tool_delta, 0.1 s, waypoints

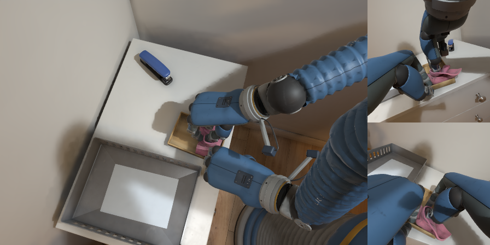R 67 774 206, -5 99 -16, -95 0 32, 0, tips 25 63 197, 31 89 199, 11 72 101, -18 69 91. L 111 786 141, -12 95 30, 93 21 -30, 0, tips 26 -62 198, 30 -88 200, 11 -72 102, -19 -69 90. Camera 817, 0 95 31, 100 0 0

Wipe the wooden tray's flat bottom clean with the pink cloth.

R501535502503491519500t503509497i501492497m500500500r500500500 L500500500500500500501t501491497i501508498m500500500r500500500
